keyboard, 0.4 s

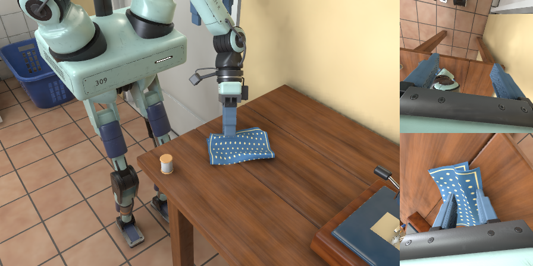R 76 564 687, 1 85 -53, -1 53 85, 37. L 33 348 907, 0 100 0, 78 0 62, 94. Camera 591, 0 64 77, 100 0 0

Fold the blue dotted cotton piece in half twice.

R> a1 f4 w6 x12
